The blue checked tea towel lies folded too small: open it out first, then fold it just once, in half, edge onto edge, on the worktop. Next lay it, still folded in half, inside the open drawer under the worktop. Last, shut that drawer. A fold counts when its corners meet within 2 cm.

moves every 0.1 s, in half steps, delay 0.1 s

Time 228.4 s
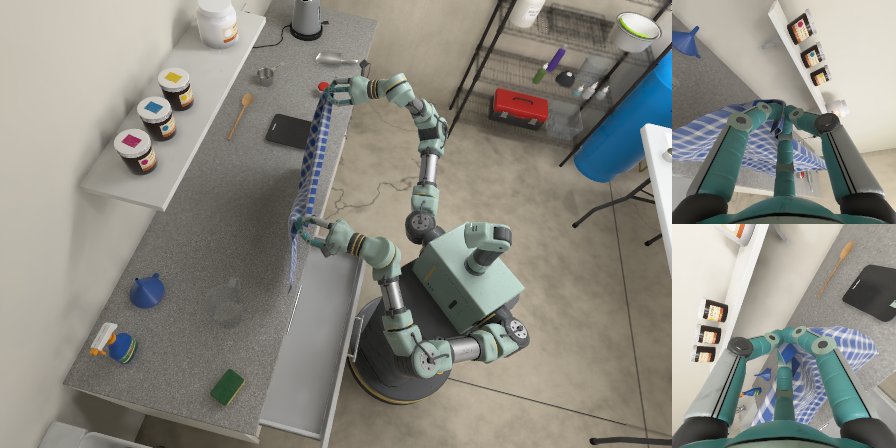C559 R519744523415542530540591486000t500494646i507500647m492506646e617770512 L501744395412516545486401507000t500507647i509495647m494498647e578764309

hold
hold
hold
hold
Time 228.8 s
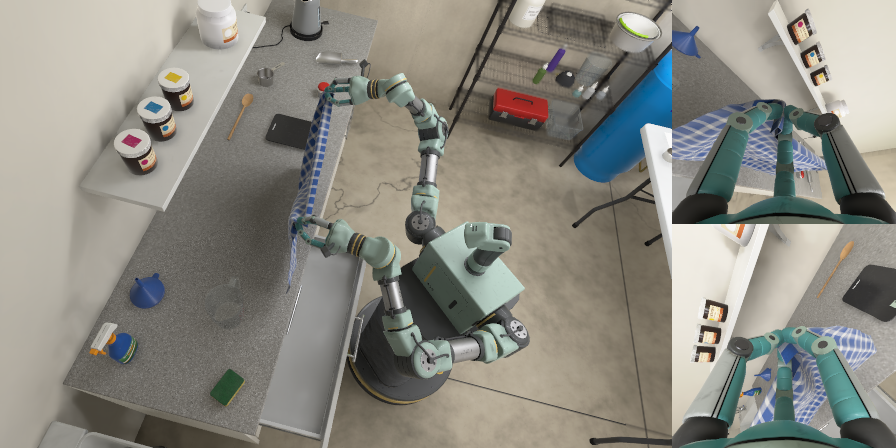C559 R519744523415542530540591486000t500494646i507500647m492506646e617770512 L501744395412516545486401507000t500507647i509495647m494498647e578764309

R517508510e496524507 L514510509
R528522522500500498500e495546514 L523522521500500498500
R536534531499500496500e499554515 L533534533497500497500
R536538533 L533536535497500497500
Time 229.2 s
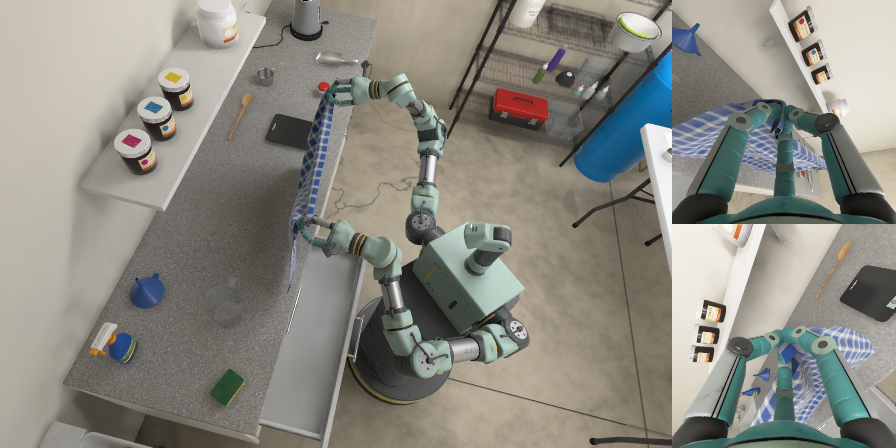C559 R522747526415543530541590486000t500494646i507500647m492506646e617775514 L503747397412517545485401508000t500507647i509495647m494498647e578764310

R531540528499500496500 L528540530497500497500
R525542521 L522544522
R512542507 L510544508
R500540498500500498500 L500542498e487538499
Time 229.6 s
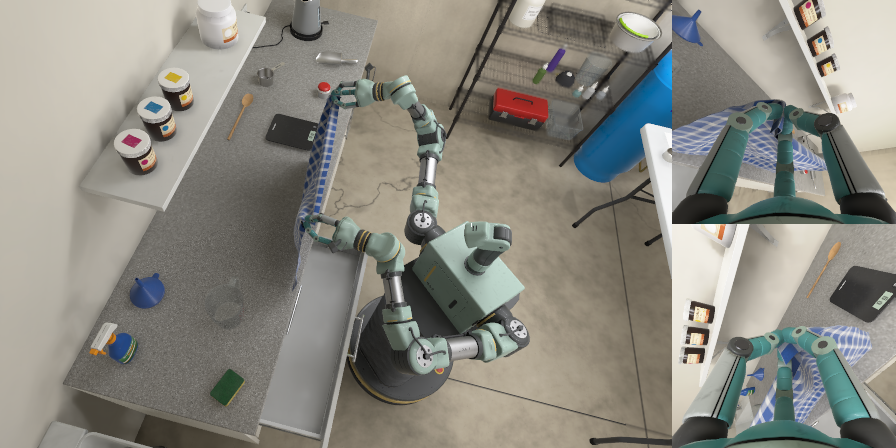C559 R525754530415545529542590486000t500494646i507500647m492506646e619781515 L507754402412519545484402509000t500507647i509495647m494498647e577766311

R486536491 L488538491
R478532487 L480534486
R470530485 L474530486500502502500
R464530486 L468528485503502503500
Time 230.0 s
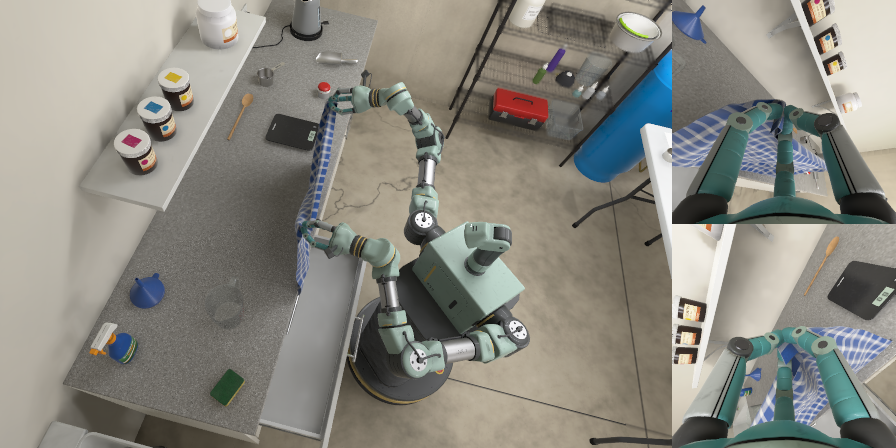C559 R523760529416545529543589485000t500494646i507500647m492506646e619786515 L504761400412519545483402509000t500507647i509495647m494498647e575772310

R453534491 L458534487
R439540494 L447542492503502505500
R430548500500498500500 L440548498
R427550503 L436552501501504506500
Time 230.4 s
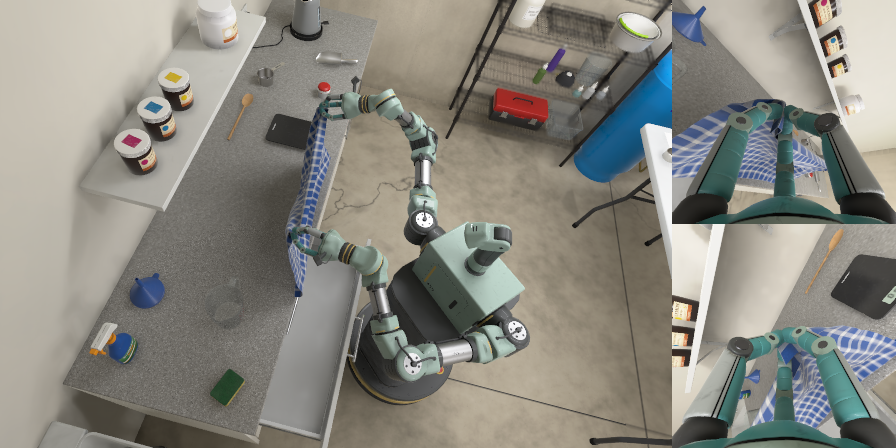C559 R514767527416545529543589485000t500494646i507500647m492506646e614789516 L496767399413516546485401508000t500507647i509495647m494498647e573778310

R429550504 L437550503501504506500
R429548504 L439552502503504505500
R431548502500498500500 L441550502503504505500
R429550502 L440552500
